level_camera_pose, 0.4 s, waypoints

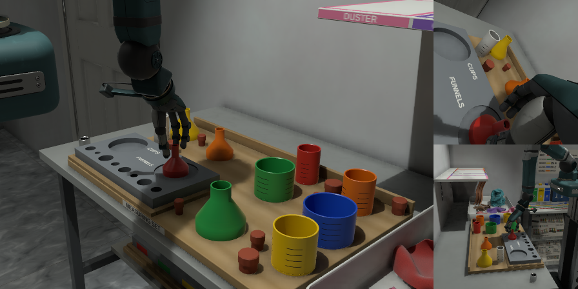R -92 371 928, 7 100 -3, 37 0 93, 41, tips 15 19 125, 21 75 125, 4 75 125. Base. Camera 477, 0 37 93, 100 -1 0
R477593482507600497537500593041t500500500i500500500m500500500 B500500500

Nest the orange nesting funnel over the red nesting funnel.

R477586482507600497537500593041m500501500
